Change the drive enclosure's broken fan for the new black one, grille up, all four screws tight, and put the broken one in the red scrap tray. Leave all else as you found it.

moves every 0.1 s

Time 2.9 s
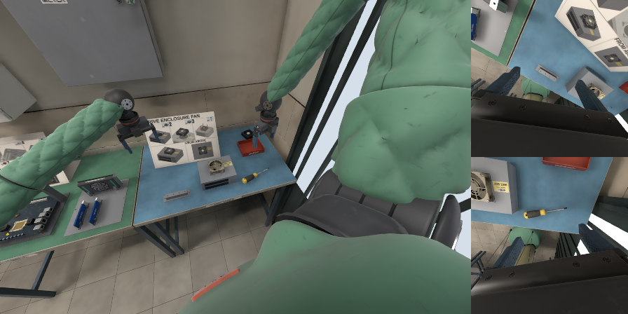C547 R536632400499600501579500562110e584464364 L398625383499600501579500561110e347594269 E462546

R500498498 L500498498
R500499498500499500500
R499500498500498500500e508513509
R499503497500496500500e512517510
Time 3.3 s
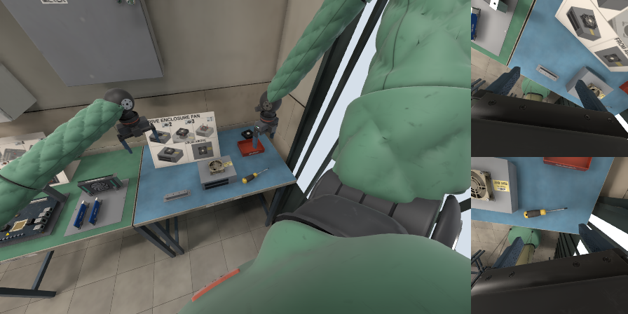C547 R536633400499600500578500563110e586465365 L398625383499600501579500561110e347594269 E462546

R499505497500494500460e512519512
R499508497501491500460e515523514
R498510496501488500460e521529515
R498513496500486500472e524534515
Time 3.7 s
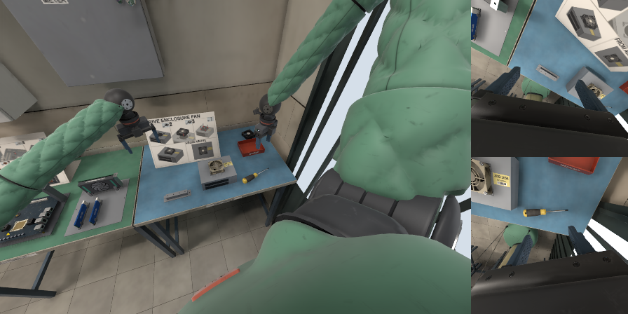C547 R536635400499600501572500569068e591470366 L398625383499600501579500561110e348594269 E462546

R500499500500500500500
hold
hold
R501499498
hold
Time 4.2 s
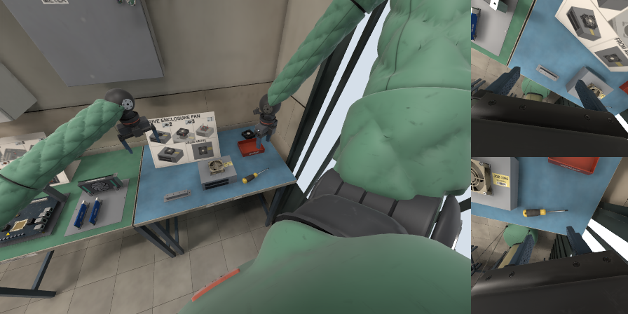C547 R536636400499600501572500569065e592470367 L399625383499600501579500561110e348594270 E462546

E504500
E521502
E548505
E580509
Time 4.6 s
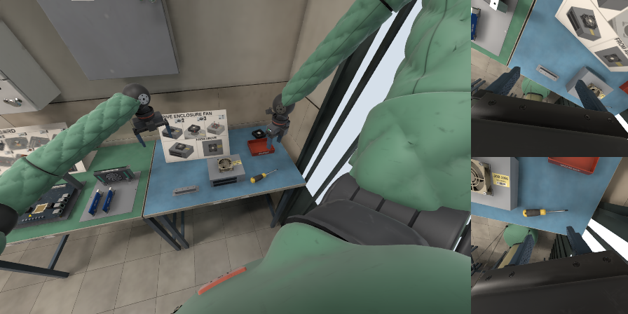C547 R556635395499600501580500561065e607470355 L417625394500600501586500552110e354594287 E469547

E610512
E635515
L500498498 E651516
E659517
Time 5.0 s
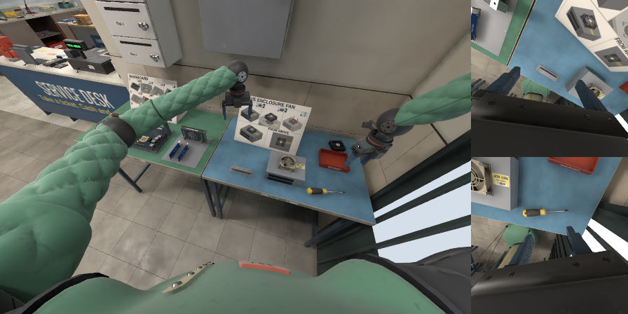C551 R636634340500600501600500508065e658469279 L519624415500600501600500497110e408593359 E502550

E656516
E643515
E623513
E595510
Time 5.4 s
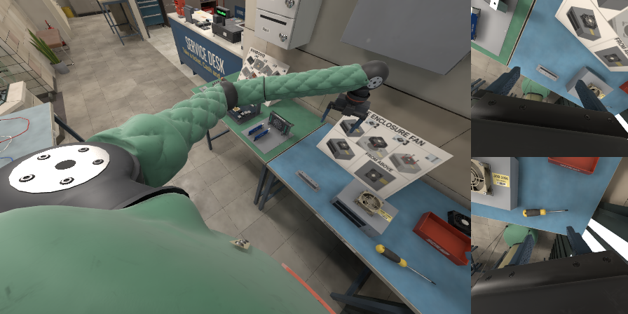C554 R673633246500600501587500450065e657468184 L619623374501600501581500441110e496592391 E536554

E561507
hold
hold
hold
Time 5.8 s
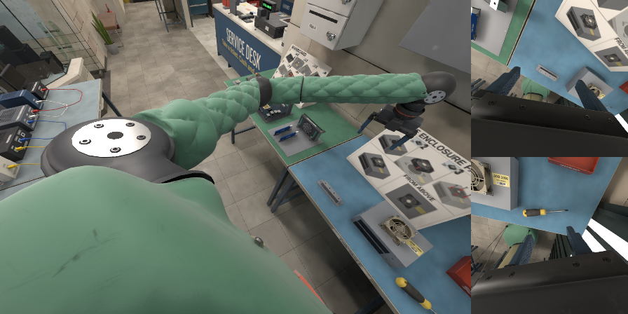C555 R673633220501600501578500437065e648467161 L640622354501600501571500429110e520592390 E545555

hold
hold
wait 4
L498498499 B501501499
L497498498 B502502499
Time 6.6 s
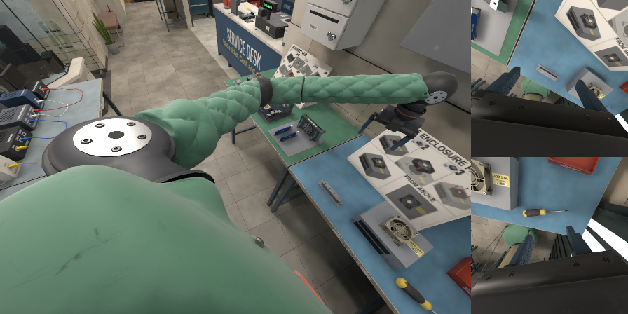C555 R673633220501600501578500437065e647468160 L640622354501600501571500429110e521592390 E545555

L497499498 B502503499
L497499498 B502503499
L496498498500499500500 B503503498
L496498498 B504504498
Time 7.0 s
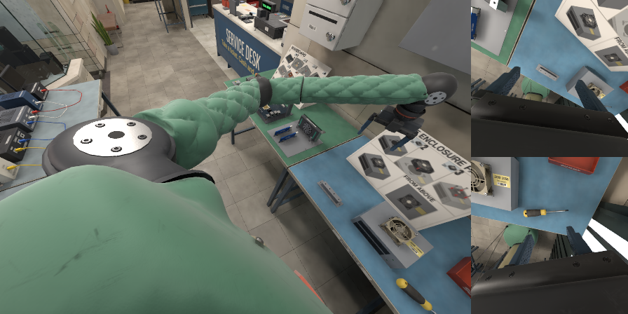C555 R673633220501600501578500437065e647467162 L639622353501600501571500430110e520592391 E545555

L497499497 B504505498
L497499497 B504505497
L496498496 B505505497
L496498495500499500500 B506505497
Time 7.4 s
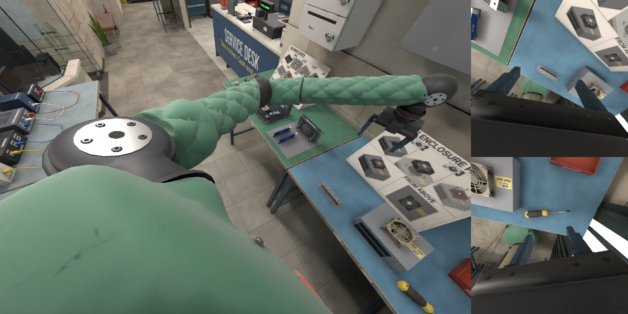C555 R673633220501600501578500437065e647467161 L638622352501600501571500430110e520592391 E545555

L496498494 B506506497
L496498494 B506507496
L495498495500499499500 B506507496
L494498494 B507508496
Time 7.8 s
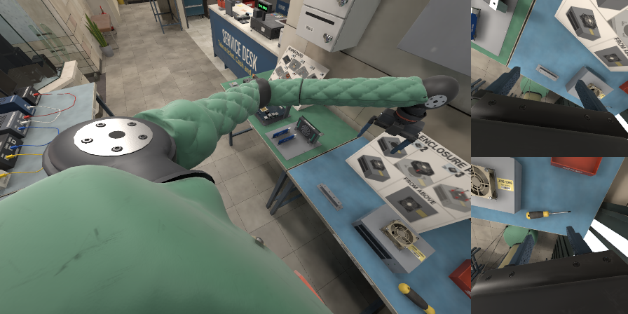C555 R673633220500600501578500437065e647467161 L637622350501600501572500431110e519593391 E545555

L494499493500499500500 B508508496
L495499493 B508508495
L496499493500499500500 B508509495
L495498492 B508510495
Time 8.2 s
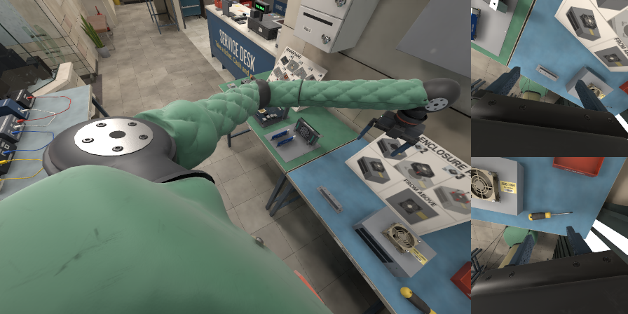C555 R673633220500600501578500437065e647467161 L635622346501600501573500432110e519594390 E545555

L494498492500499500500 B509510495
L493498492500499500500 B510510495
L494499492500499500500 B509510494
L494499492499498500500 B509511494
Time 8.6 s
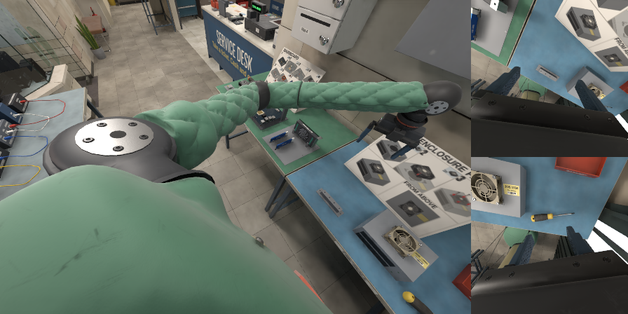C555 R673633220500600501578500437065e647467161 L634622343501600501574500433110e519595390 E545555

L494498490 B510511494
L494498491500499500500 B511511494
L494499490 B511512494
L494499491500499500500 B511512494
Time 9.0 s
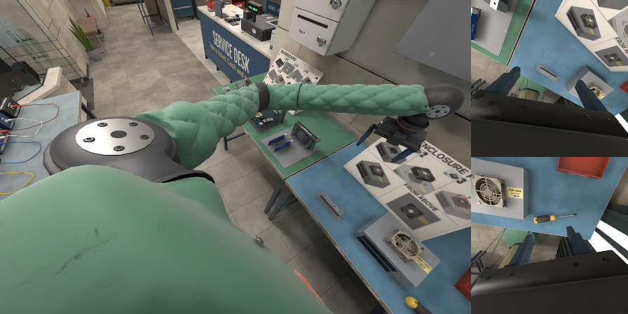C555 R673633220500600501578500437065e647467161 L632622339501600501575500434110e519597389 E545555

L493499490500498500500 B511512493
L494498490 B511512493
L494498489500499500500 B512513493
L494498489500499500500 B512513493
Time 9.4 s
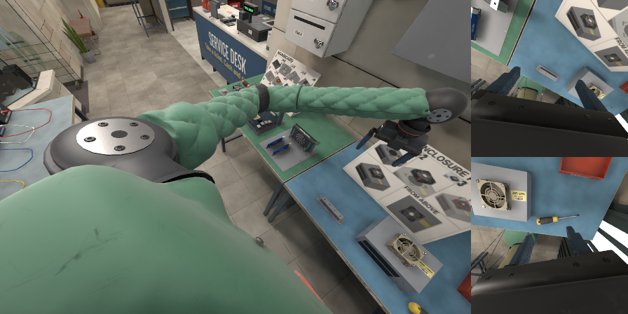C555 R673633220501600501578500437065e648467161 L630622335501600501577500436110e519598388 E545555

L493499489500498500500e504501497 B512513493
L493499489 B512512493
L494498490500499500500 B512513493
L494499489500499500500 B512513493
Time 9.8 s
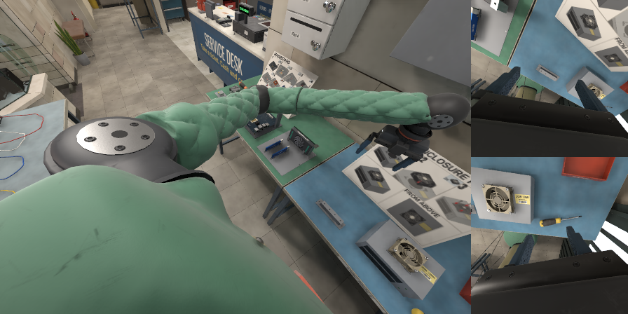C555 R673633220500600501578500437065e648468161 L628622330501600501578500438110e520599388 E545555

L494499489500498500500 B512513493
L494498488 B512513493
L494498489499499500500 B512513493
L494498489 B512513493
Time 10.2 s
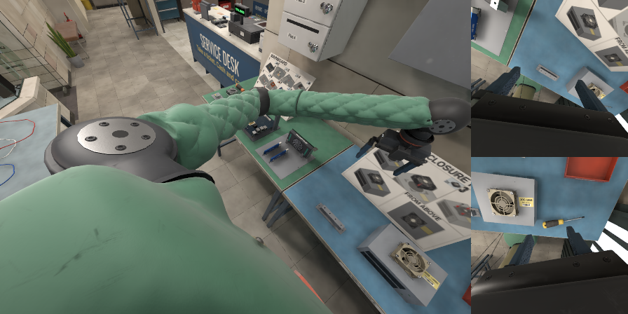C555 R673633220501600501578500437065e648467161 L626622325501600501580500439110e520600387 E545555

L494499489500498500500 B512513492
L494499489 B512513493
L494498488500499499500 B512514493
L494498490500499499500 B512513493
